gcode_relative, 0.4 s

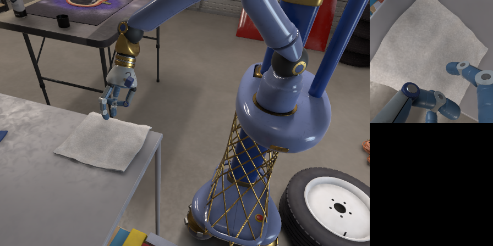R 358 -476 1012, 49 -3 -87, 9 -99 8, 48, tips 0 28 102, 29 17 147, -29 17 147. Camera 914 -133 1535, -74 -17 -65, -28 96 7

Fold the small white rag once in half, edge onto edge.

G91 G1 X-61.8 Y8.6 Z-9.8 A6.5 B-26.3 C-4.9 S47.9
